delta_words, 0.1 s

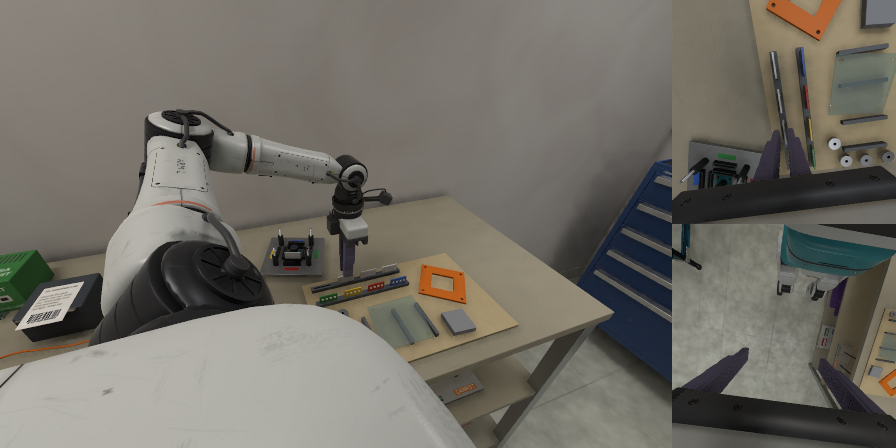R 319 188 -83, 0 100 0, -34 0 94, 128. L 26 484 540, 0 100 0, 31 0 -95, 13. Base. Head 70 33. Camera 1393, 0 54 84, 100 0 0

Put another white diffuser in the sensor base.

R right 0 L left 1 down 11 near 2 tipaway 0 B500500500 E500500
